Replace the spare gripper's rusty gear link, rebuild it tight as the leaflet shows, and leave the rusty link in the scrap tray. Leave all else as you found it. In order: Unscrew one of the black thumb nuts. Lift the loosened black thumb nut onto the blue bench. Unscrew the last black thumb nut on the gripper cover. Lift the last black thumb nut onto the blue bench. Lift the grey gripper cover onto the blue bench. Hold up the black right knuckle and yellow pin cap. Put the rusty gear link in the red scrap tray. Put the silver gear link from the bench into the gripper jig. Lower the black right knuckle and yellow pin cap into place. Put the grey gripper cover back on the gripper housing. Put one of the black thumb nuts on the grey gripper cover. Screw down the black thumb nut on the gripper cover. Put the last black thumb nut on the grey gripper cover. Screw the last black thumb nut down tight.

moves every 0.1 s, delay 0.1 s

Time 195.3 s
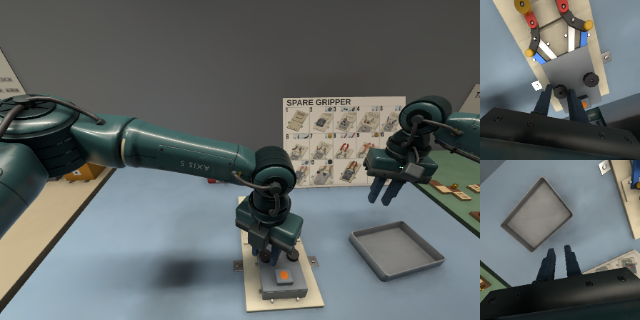C532 R583583336500600500404500526019e625541274 L512595308501600500584499446030e438524305

L500500500499444501500
L500500500499445500500
L500500501499444500500
L500500500499445501500
L500500500499448501500
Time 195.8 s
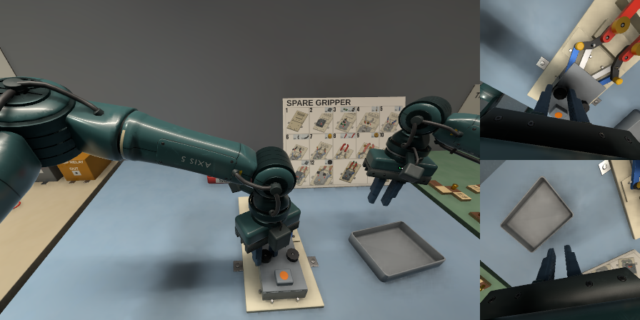C532 R583583336500600500404500526019e625541274 L512595308501600500583499556030e439519304

L500500500500468500500
L500499500500488500500
hold
L500500500
L500500500500501500470
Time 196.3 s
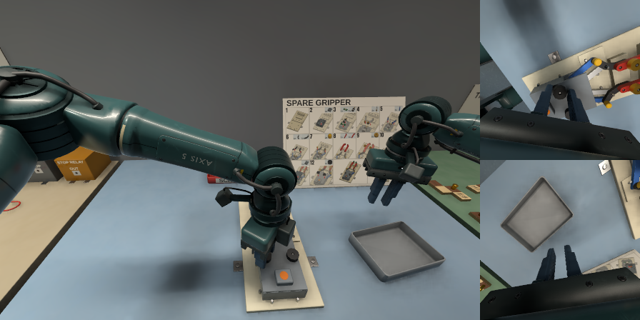C532 R583583336500600500404500526019e625541274 L512595308501600500555499584030e440516303

hold
hold
hold
L500500500500504500500
L500500500500523500500
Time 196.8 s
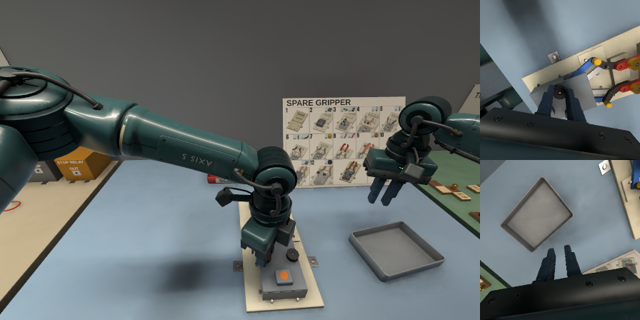C532 R583583336500600500404500526019e625541274 L512595308501600500556499583023e440516303

L500500500501544500500
L500500500501554499500
L500500500501555499500
L500500500501556499500e498505501
L500501500502556499500
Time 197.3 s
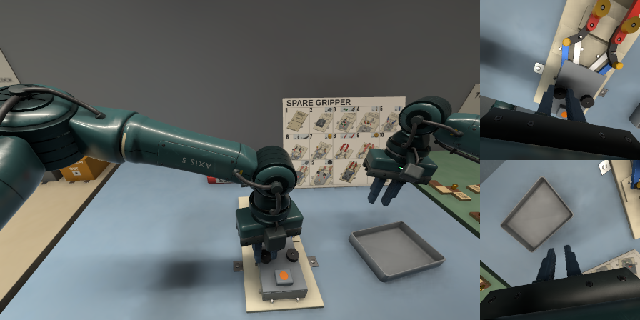C532 R583583336500600500404500526019e625541274 L512595308501600499598499521023e439521304

L500501500502556499500
L500500500501555499500
L500501500501556499500
L499501500501556499500
L499501500501556499500
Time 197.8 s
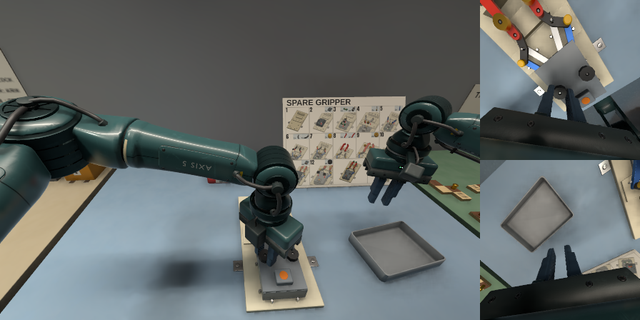C532 R583583336500600500404500526019e624541274 L512595308500600500567500425023e438525305

L500501500501556499500
L500501500501556499500
L500501500500556499500e498505501
L500501500500556499500
L500501500500557499500
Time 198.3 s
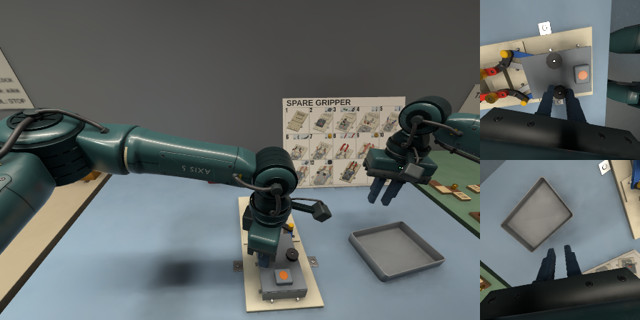C532 R583583336500600500404500526019e624541275 L512595308501600500458500409023e438529306

L499501500500555499500
L500501501500556499500
L500501501501555499500
L500501501501556499500
L500501500501556499500
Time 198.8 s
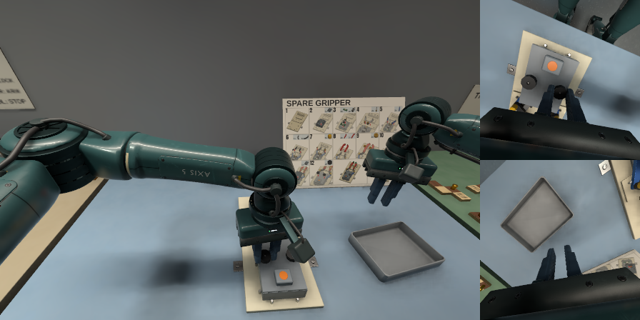C532 R583583336500600500404500526019e625541275 L512595308501600500402501481023e437532306

L500501500501556499500e499502500
L500501500500556499500
L500501500500556499500
L501501500500556499500
L501501500500553499500
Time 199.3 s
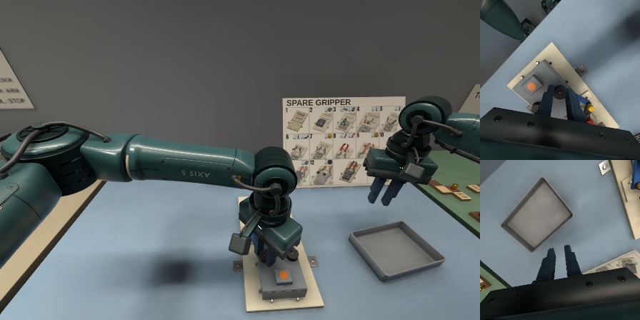C532 R583583336500600500404500526019e625541274 L512595308500600500444500583023e437533306

L501501500500532499500
L500500500499512499500
L500500500499502499500
hold
L501501499500499499510
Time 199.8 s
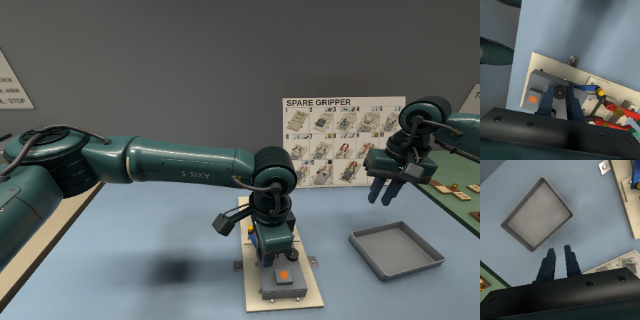C532 R583583336500600500404500526019e625541274 L512595308500600500481500598023e437534306

L501501500500500499507
L500500500499500500500
hold
L500500500500496500500
L500500500500476500500
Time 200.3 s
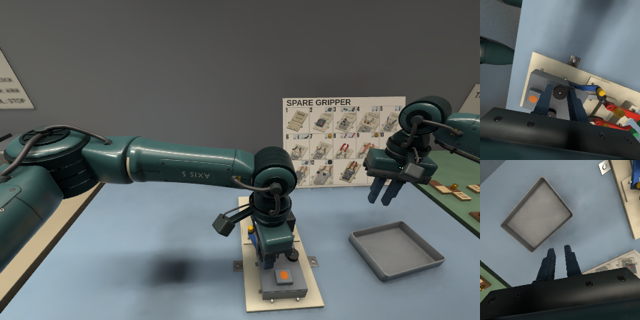C532 R583583336500600500404500526019e624541274 L512595308501600500480500598030e437535306

L500500500499455500500e500493499
L500500500499446500500
L500499500499444501500
L500500500499444501500
L500500500499444500500
